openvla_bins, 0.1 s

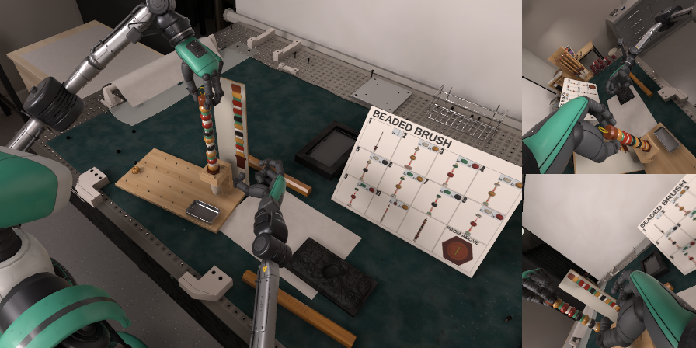R -27 -16 894, -66 -54 53, 75 -47 45, 28, tips 16 17 107, 16 77 108, 6 44 74, -10 40 66, -22 39 60. L -135 -175 911, 0 70 72, -81 -42 41, 25, tips 15 -25 125, 24 -65 126, 7 -65 125, -10 -43 56, -22 -41 51. Base. Camera 1706, -1 -70 -72

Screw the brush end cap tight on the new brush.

128 128 128 128 128 128 75 128 128 128 128 128 128 128 128 128 128 128 128 128 128 128 128 128 128 128 128 128 123 128 129 128 128 127 128 128 126 128 128 129 130 128 129 129 128 128 128
